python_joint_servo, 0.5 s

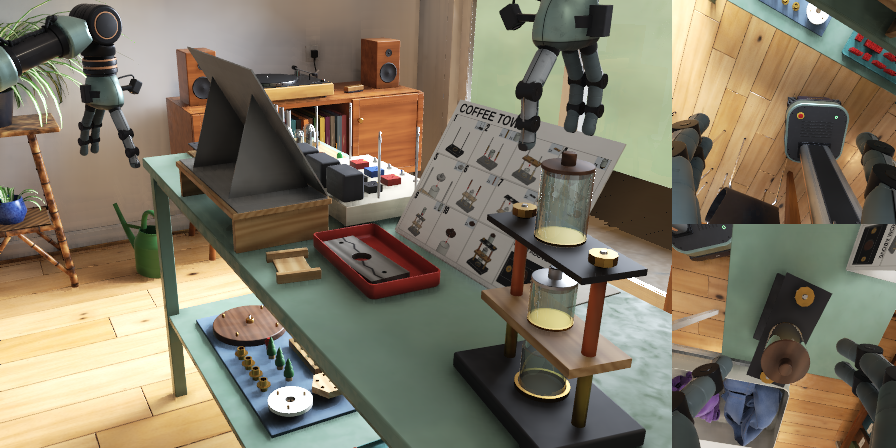R joints 9 66 83 65 -96 1, 431 -598 353, 0 -1 -100, 99 -13 0, 93, tips 0 -56 145, 12 55 147, -12 55 146. L joints -4 0 111 0 -106 90, 389 238 193, 0 0 -100, 0 -100 0, 126, tips 0 75 145, 12 -74 147, -12 -74 147. Torso joints 940. Base. Camera -304 -889 525, 72 60 -36, 64 -77 0
right.servo_j([0.156, 1.160, 1.447, 1.138, -1.678, 0.020])
right.gripper.move(0.093)
right.move_thumb(0.000, -0.056, 0.145)
right.move_index(0.012, 0.055, 0.147)
right.move_middle(-0.012, 0.055, 0.146)
left.servo_j([-0.072, 0.007, 1.929, 0.006, -1.857, 1.573])
left.gripper.move(0.126)
left.move_thumb(0.000, 0.075, 0.145)
left.move_index(0.012, -0.074, 0.147)
left.move_middle(-0.012, -0.074, 0.147)
torso.move(0.940)
base.move(0.000, 0.000, 0.000)

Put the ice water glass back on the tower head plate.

right.servo_j([0.125, 1.070, 1.720, 1.088, -1.767, 0.267])
right.gripper.move(0.107)
right.move_thumb(0.000, -0.065, 0.146)
right.move_index(0.012, 0.063, 0.147)
right.move_middle(-0.012, 0.063, 0.147)
left.servo_j([-0.072, 0.006, 1.928, 0.005, -1.857, 1.572])
